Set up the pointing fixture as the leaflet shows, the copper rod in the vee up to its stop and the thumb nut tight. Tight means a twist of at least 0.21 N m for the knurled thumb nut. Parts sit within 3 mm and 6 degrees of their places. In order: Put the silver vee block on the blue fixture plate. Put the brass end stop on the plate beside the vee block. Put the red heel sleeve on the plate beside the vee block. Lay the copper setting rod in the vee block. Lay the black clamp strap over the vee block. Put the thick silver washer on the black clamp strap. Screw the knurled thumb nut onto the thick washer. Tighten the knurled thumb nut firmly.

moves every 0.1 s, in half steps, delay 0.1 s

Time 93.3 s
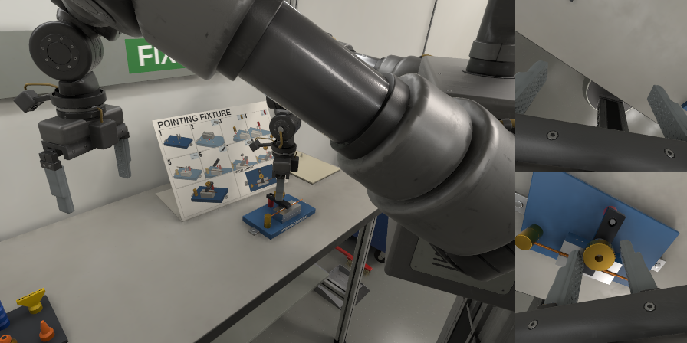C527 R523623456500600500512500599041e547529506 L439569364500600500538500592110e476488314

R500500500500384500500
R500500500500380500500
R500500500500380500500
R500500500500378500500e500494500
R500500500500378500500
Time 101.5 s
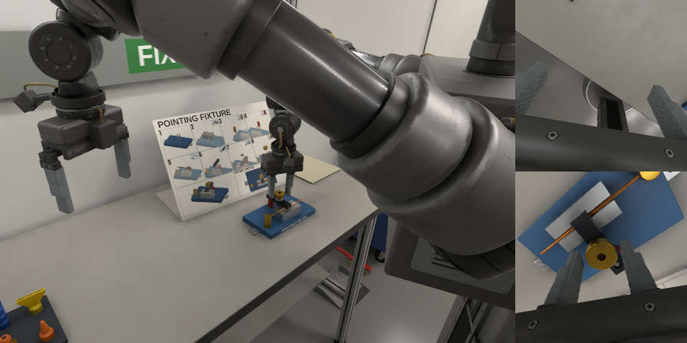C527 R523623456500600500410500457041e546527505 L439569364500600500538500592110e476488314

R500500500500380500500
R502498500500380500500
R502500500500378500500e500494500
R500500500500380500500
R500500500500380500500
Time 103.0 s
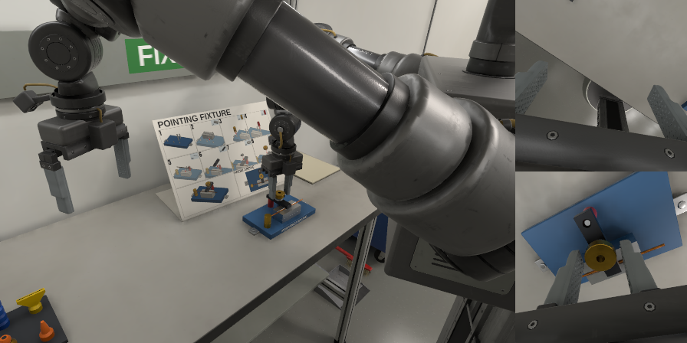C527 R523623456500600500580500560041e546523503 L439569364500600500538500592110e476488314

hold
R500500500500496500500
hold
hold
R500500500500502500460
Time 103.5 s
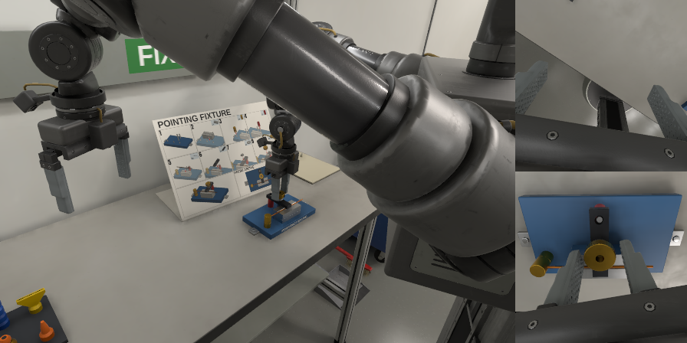C527 R523623456500600500556500583041e546523503 L439569364500600500538500592110e476488314

hold
R500500500500500500500
hold
hold
hold
R502498502500508500500
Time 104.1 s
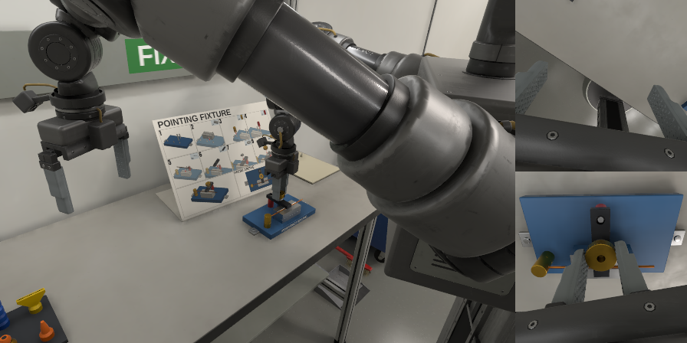C527 R523623456500600500557500582030e546523503 L439569364500600500538500592110e476488314

R502500502500550500500
R502500502500594498500e500500500
R502500502500616498500
R502500502500620500500
R502500502502620500500
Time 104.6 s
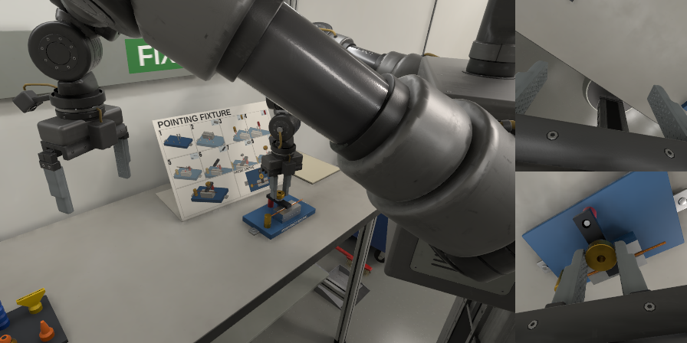C527 R523623456500600499593500538030e546523504 L439569364500600500538500592110e476488314

R502500502500620498500e498500496
R502500500500620498500
R502500500500620500500
R500500500500620500500
R500500500500620498500e498502498
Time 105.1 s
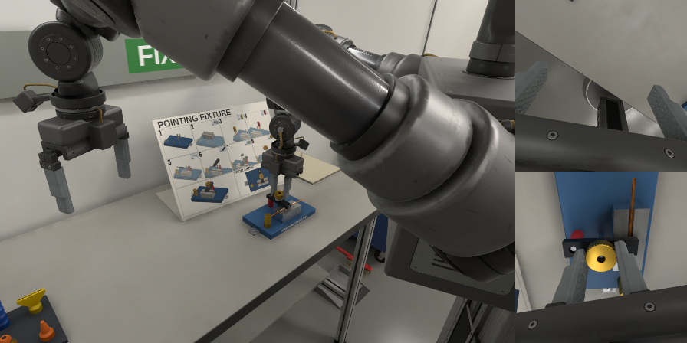C527 R523623456500600500574500433030e546525504 L439569364500600500538500592110e476488314

R500498502500622498500
R500500502500620498500
R500500502500620500500
R500500502500620500500e500500500
R500500502500622500500
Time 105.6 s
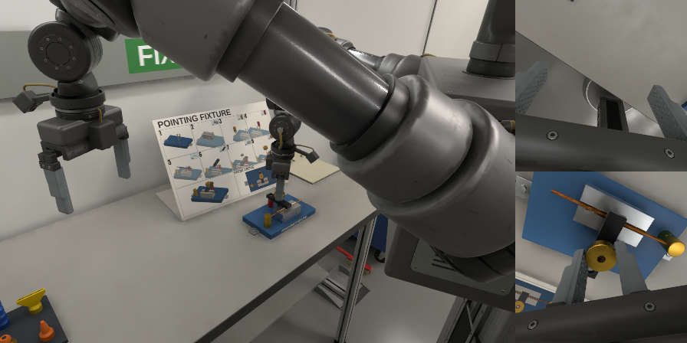C527 R523623456500600500473500404030e546526505 L439569364500600500538500592110e476488314

R500500502500620500500
R500500502500620500500
R500500504500622500500e502500502
R502500504500622500500
R502500504500620498500
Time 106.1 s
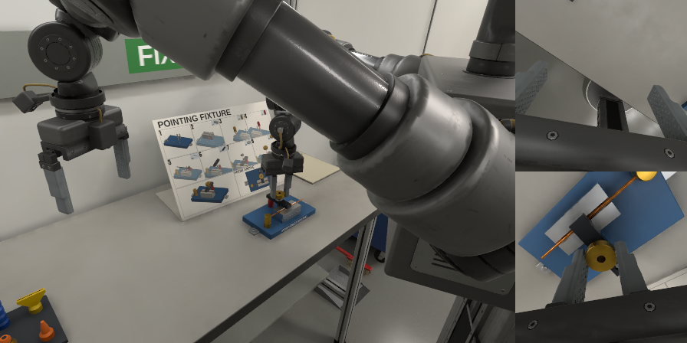C527 R523623456500600500402500483030e546527505 L439569364500600500538500592110e476488314

R502500504500622498500
R502500504500620498500e500500500
R502500504500620498500
R502500502500622498500
R502500502500622498500e500502500
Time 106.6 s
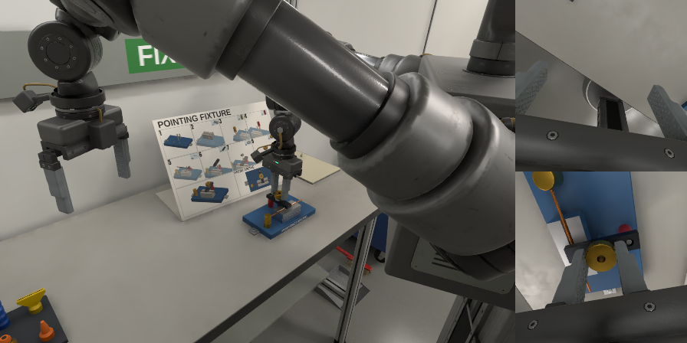C527 R523624456499600500441500581030e547528505 L439569364500600500538500592110e476488314

R502500502500612498500
R504500502500572498500
hold
hold
hold
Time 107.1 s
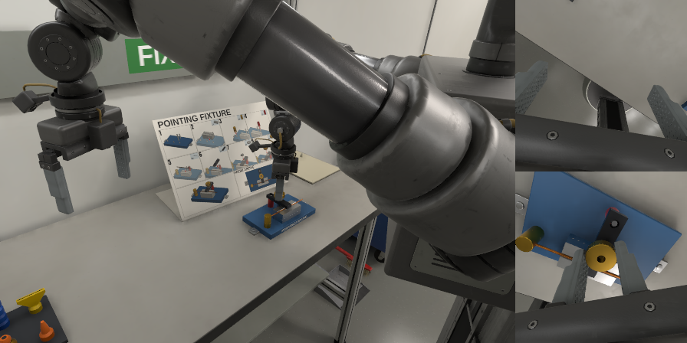C527 R523624456499600500514500599030e547529505 L439569364500600500538500592110e476488314

R504498502500500498511
hold
hold
hold
hold
R500500500
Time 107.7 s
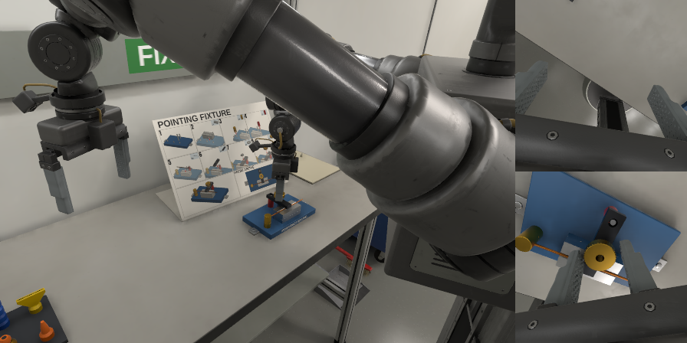C527 R523623456500600500515500599041e547529505 L439569364500600500538500592110e476488314

R498500498500474500500
R500500498500428500500
R500500500498396500500e502494500
R500500500498384500500
R500500500500384502500
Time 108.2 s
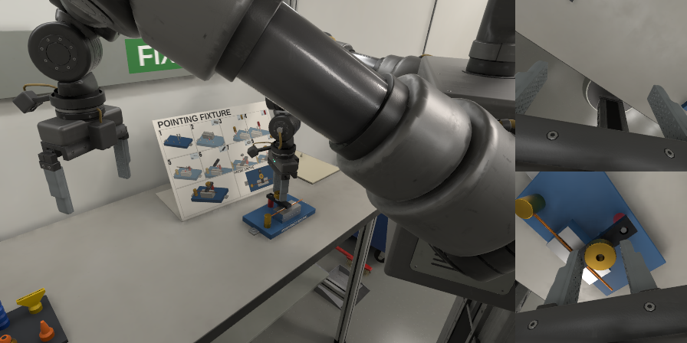C527 R523624456500600500460500591041e547529505 L439569364500600500538500592110e476488314

R502500500500384502500e498494496
R500500500500384500500
R500498500500384500500
R500500500500384500500
R500500500500386500500e498494498
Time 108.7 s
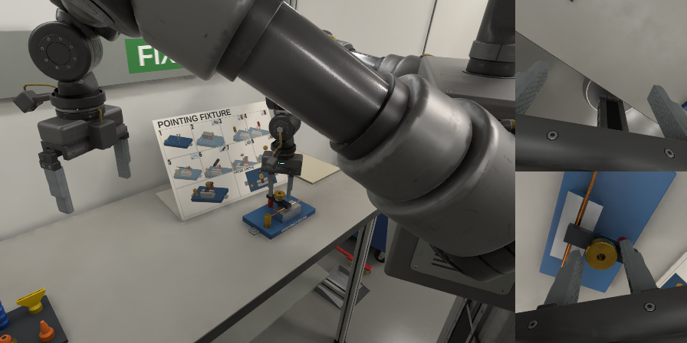C527 R523623456500600500400500508041e547528505 L439569364500600500538500592110e476488314

R500500500500384502500
R500500500500382502500
R500500500500384500500e498492498
R500498500500384500500
R500498500500384500500
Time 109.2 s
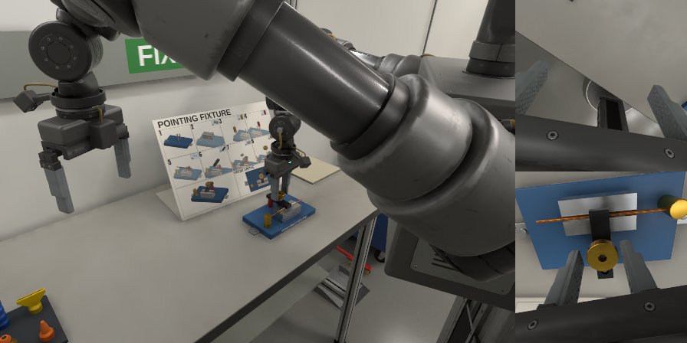C527 R523624456500600500446500416041e546527505 L439569364500600500538500592110e476488314

R502500500500384500500
R500500500500384500500e498492498
R500500500500384502500
R500500498498384502500
R502500500500384500500e498494496
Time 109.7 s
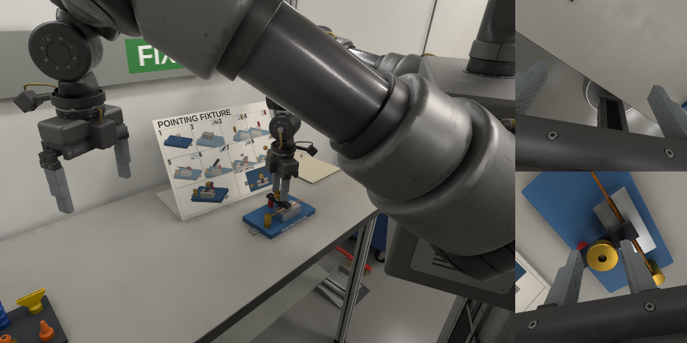C527 R523624456500600500548500412041e546525504 L439569364500600500538500592110e476488314

R500500500500386500500
R500500500500382500500
R500500500500410500500
R500498500500456500500
hold
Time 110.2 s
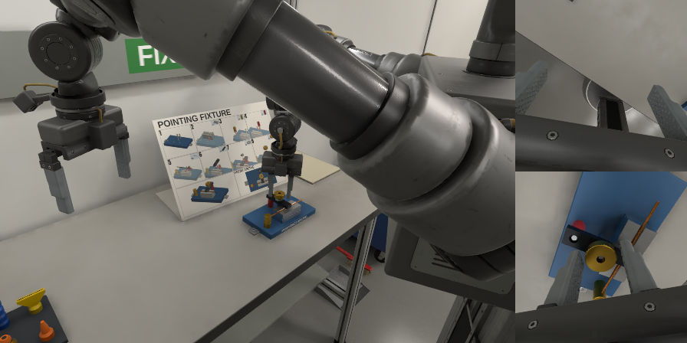C527 R523624456500600500599500487041e546524504 L439569364500600500538500592110e476488314

hold
hold
R500500500500500500460
hold
hold
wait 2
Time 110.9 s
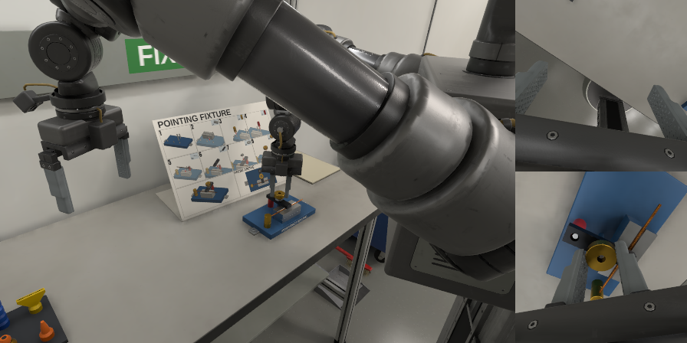C527 R523623456500600500599500488031e546524504 L439569364500600500538500592110e476488314

hold
R502500500500526500500
R502500500500570500500e502498502
R502500500500600500500
R502500500500610500500
R500500500500612500500e498502498
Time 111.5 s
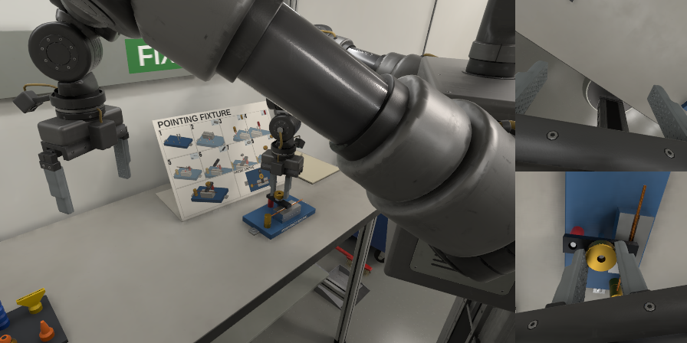C527 R523623456500600500585500448030e546525504 L439569364500600500538500592110e476488314

R500500500500612500500
R500500500500612498500
R500500502500610498500
R500500502500614500500e502502502
R500500502500612500500
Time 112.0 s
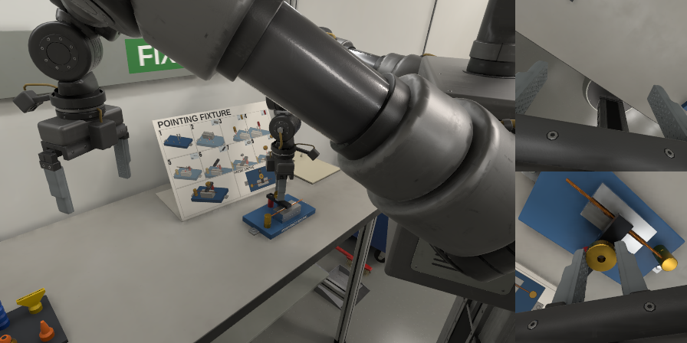C527 R523623456500600500498500400030e546526504 L439569364500600500538500592110e476488314

R500500502500612500500
R500500502500614500500e502504502
R500500502500612500500
R500500504500610500500
R500500504500612500500e502498502
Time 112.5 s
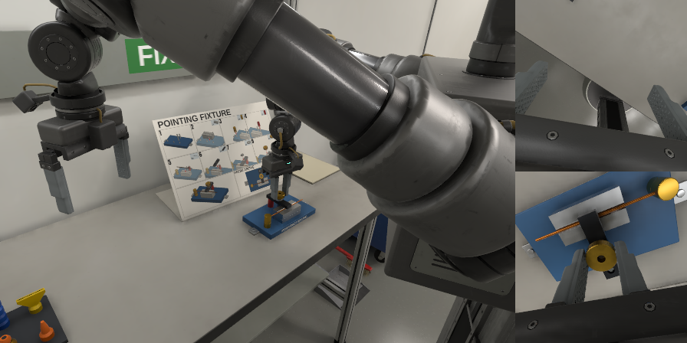C527 R523624456500600500412500452030e546527505 L439569364500600500538500592110e476488314

R502500504500614500500
R502500504500604498500
R502500502500592498500
R502500502500582498500
R502500502500580500500e500502498
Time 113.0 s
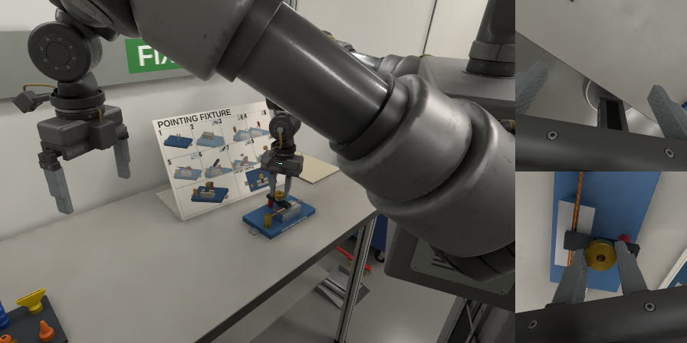C527 R523624456500600500410500543030e547528505 L439569364500600500538500592110e476488314

R500500500500580500500
R498500498500576498500
R498500500500576498500
R500500500500578500500e500500500
R500500502500580500500
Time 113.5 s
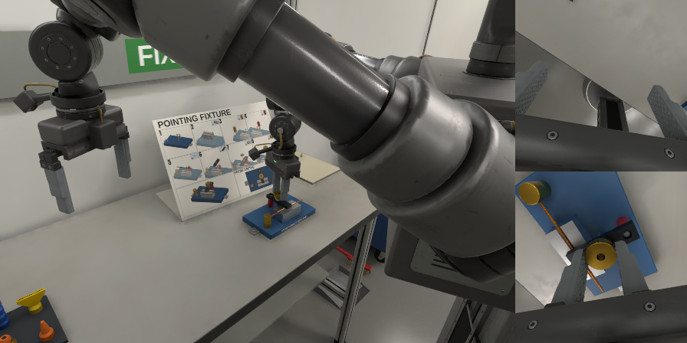C527 R523624456500600500459500591031e547529505 L439569364500600500538500592110e476488314

R500500502500578500500
R500500502500560500500
R498500502500530500500
hold
hold
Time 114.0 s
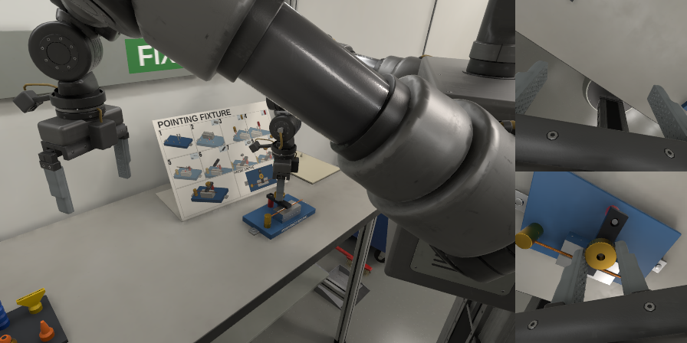C527 R523624456500600500513500599031e547530506 L439569364500600500538500592110e476488314

R500500502500502500519
hold
hold
hold
R500496500
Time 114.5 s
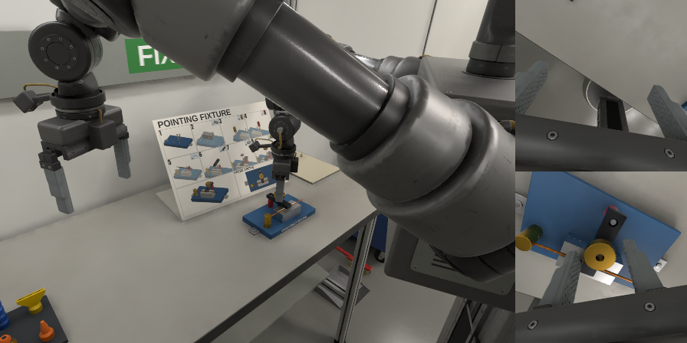C527 R523624456500600500514500599050e547530506 L439569364500600500538500592110e476488314

R500472500
R500444500e508452498
R500420498e514420496
R502408498e522404493
R502422500e522424491
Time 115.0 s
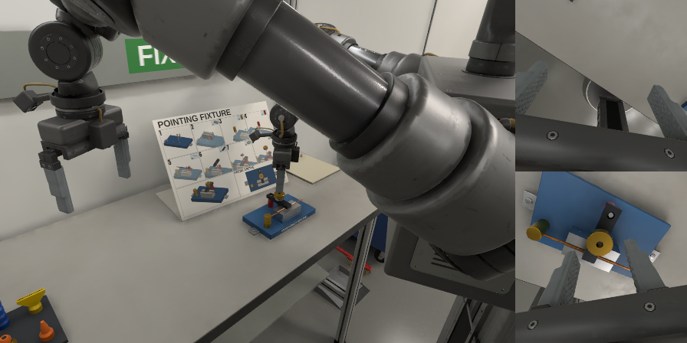C527 R523613456500600500515500599050e549520505 L439569364500600500538500592110e476488314

R500450500
R500478500
hold
hold
hold
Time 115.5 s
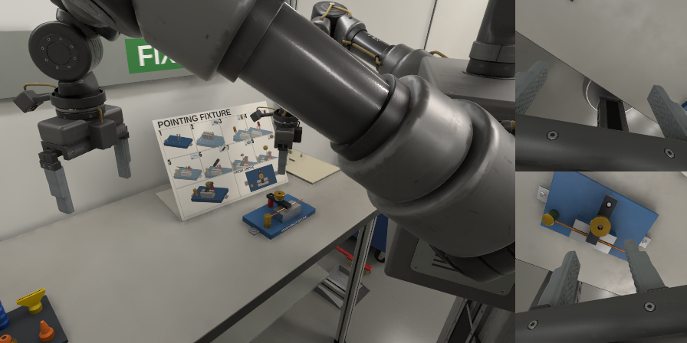C527 R523601456500600500515500599050e552509504 L439569364500600500538500592110e476488314

R500498500
hold
hold
hold
hold
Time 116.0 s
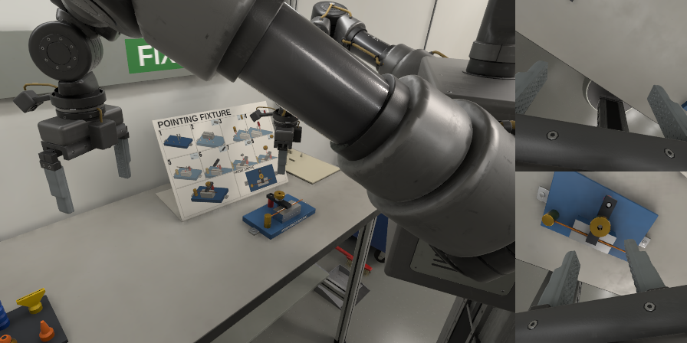C527 R523601456500600500514500599050e552509504 L439569364500600500538500592110e476488314

hold
hold
hold
hold
hold
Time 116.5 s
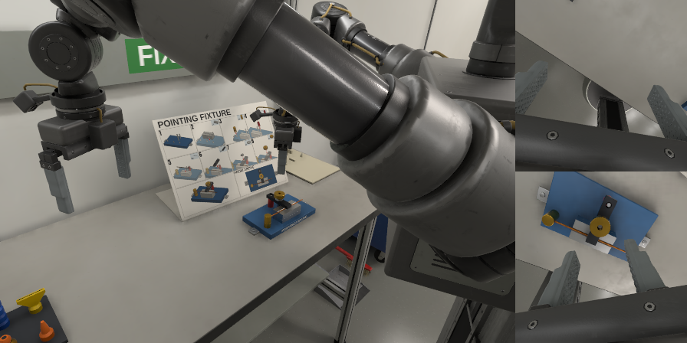C527 R523601456500600500514500599050e552509504 L439569364500600500538500592110e476488314

hold
hold
hold
hold
hold
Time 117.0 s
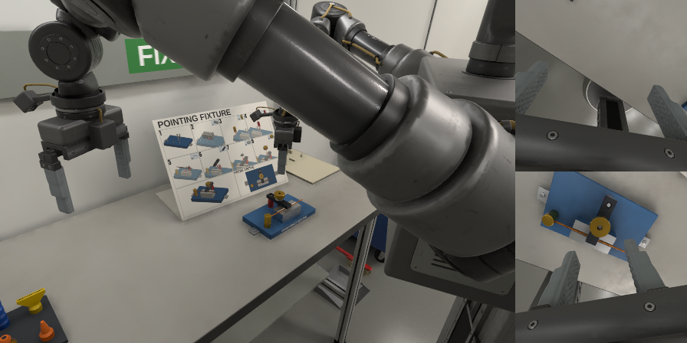C527 R523601456500600500514500599050e552509504 L439569364500600500538500592110e476488314

done
